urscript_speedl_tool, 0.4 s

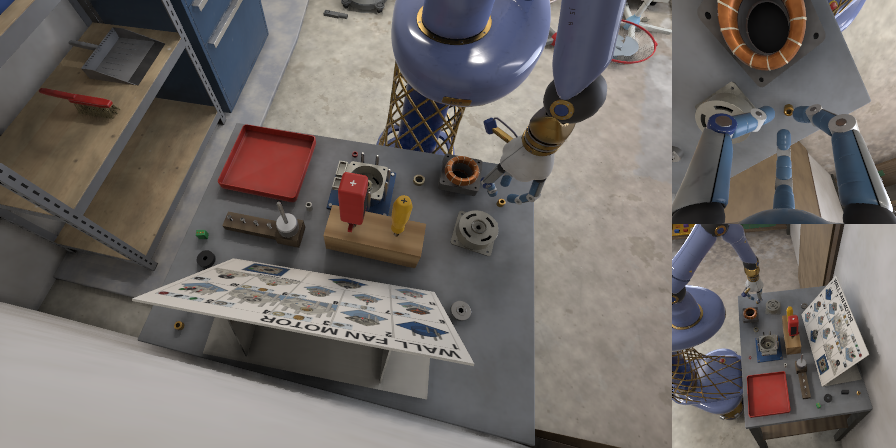R 317 630 373, 0 100 -1, 99 1 14, 25, tips 0 -21 147, 17 10 146, -18 10 146. Base. Camera 688, -4 90 43, 100 5 0

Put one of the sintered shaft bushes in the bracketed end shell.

speedl(in_tool([-0.006, 0.021, 0.039, 0.00, 0.00, 0.00]), a=5)
rq_move(210)
set_thumb([0.000, 0.000, 0.000])
set_index([0.000, 0.000, 0.000])
set_middle([0.000, 0.000, 0.000])
set_base([0.000, 0.000, 0.000])
